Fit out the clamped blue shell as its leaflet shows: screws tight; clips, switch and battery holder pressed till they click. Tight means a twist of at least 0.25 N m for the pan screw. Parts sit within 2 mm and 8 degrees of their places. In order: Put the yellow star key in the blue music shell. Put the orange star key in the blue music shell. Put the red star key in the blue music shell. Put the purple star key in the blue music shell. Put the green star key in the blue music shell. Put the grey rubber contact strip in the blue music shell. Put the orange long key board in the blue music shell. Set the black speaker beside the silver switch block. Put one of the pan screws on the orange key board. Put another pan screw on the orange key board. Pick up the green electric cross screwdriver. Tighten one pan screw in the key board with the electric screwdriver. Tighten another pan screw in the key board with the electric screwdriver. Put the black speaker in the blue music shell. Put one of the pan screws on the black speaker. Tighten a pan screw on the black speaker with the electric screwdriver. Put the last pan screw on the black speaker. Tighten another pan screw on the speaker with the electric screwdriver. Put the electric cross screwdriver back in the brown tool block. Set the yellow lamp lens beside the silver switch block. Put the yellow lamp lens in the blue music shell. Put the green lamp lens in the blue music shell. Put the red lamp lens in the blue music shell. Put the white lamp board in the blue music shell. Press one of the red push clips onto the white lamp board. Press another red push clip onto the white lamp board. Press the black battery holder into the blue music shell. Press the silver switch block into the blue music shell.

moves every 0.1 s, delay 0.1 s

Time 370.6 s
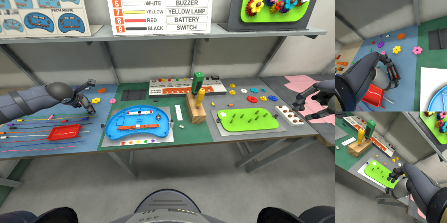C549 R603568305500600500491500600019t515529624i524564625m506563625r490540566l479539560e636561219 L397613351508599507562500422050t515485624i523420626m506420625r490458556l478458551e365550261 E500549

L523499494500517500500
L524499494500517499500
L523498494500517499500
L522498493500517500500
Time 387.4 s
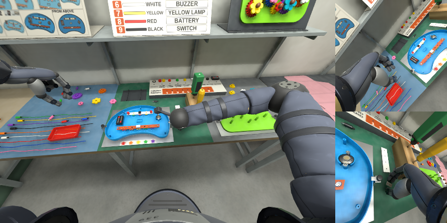C549 R518630334500600500544500590023t515527624i524566625m507565625r490540566l479539560e583558310 L408568320500600500475500403019t515470625i524436625m506436626r490460566l478461560e360551237 E500549

hold
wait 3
R500501500t500506500i500496500m500496500
hold
Rt500506500i500495500m500496500
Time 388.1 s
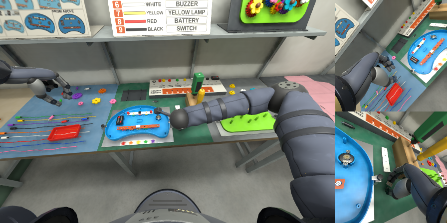C549 R518630334500600500544500590019t515530625i524564625m507564625r490540566l479539560e583558310 L408568320500600500475500403019t515470625i524436625m506436626r490460566l478461560e360551237 E500549

Rt500505500i500495500m500496500
Ri500496500m500496500
Rt500504499i499499500m499499500r500500499l500500499
Rt501507498i499498499m499498499r500500497l501500497
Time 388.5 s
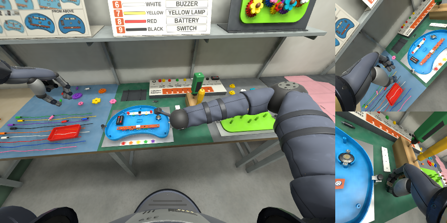C549 R518630334500600500544500590011t515534625i524560626m507560625r490540566l479539560e583558310 L408568320500600500475500403019t515470625i524436625m506436626r490460566l478461560e360551237 E500549

R500500500
R500499500t501508498i499495499m500495499r500500497
R500497500r500500497l500500498
R500495500l500500498
